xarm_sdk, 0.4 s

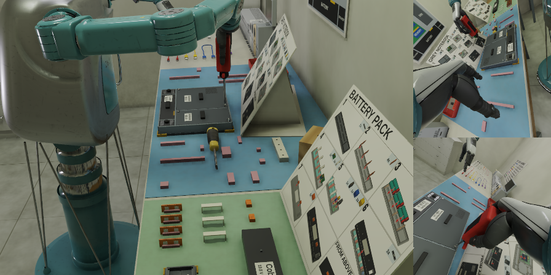R 496 18 197, -7 10 -99, 18 98 9, 35, tips 15 13 124, 21 63 126, 4 64 125. L 323 370 169, 0 0 -100, -63 78 0, 61, tips 15 6 124, 15 -96 127, 6 -43 74. Base. Camera 402 -1372 624, 2 89 -45, 100 -4 -5
right.set_servo_cartesian([495.5, 17.6, 196.9, 174.9, -4.8, 170.2])
right.set_gripper_position(313)
right.move_thumb(14.7, 13.4, 124.5)
right.move_index(21.2, 63.4, 125.5)
right.move_middle(3.6, 64.1, 125.3)
left.set_servo_cartesian([323.0, 369.6, 168.7, 180.0, -0.1, -141.2])
left.set_gripper_position(536)
left.move_thumb(14.9, 6.0, 124.3)
left.move_index(15.3, -95.5, 126.7)
left.move_middle(6.2, -43.4, 74.2)
base.move(0.0, 0.0, 0.0)

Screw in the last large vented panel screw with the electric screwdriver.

right.set_servo_cartesian([495.5, 18.1, 191.3, 175.0, -4.8, 170.2])
right.set_gripper_position(176)
right.move_thumb(16.4, 57.3, 110.6)
right.move_index(19.7, 34.4, 111.5)
right.move_middle(4.1, 49.0, 118.7)
left.set_servo_cartesian([323.0, 369.6, 168.7, 179.9, -0.1, -141.2])
left.set_gripper_position(537)
left.move_index(14.9, -99.1, 125.5)
left.move_middle(6.2, -43.3, 74.3)
base.move(-0.1, 0.1, 0.0)
